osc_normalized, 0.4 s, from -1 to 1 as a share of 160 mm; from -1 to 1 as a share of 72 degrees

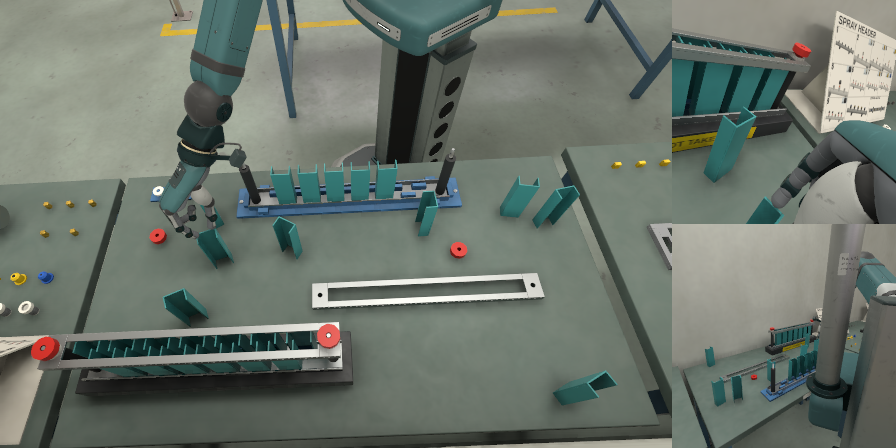R 703 255 140, 2 26 -97, 100 2 3, 9, tips 15 29 124, 15 63 125, 6 43 74. Base. Camera 676 716 773, -26 -43 -86, -82 57 -4

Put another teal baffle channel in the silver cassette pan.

[-0.007, -0.008, 0.021, -0.135, -0.031, 0.174, 0.86, -0.003, 0.003, 0.005, -0.002, 0.014, 0.005, 0.000, 0.000, 0.010, 0.000, 0.000, 0.000]
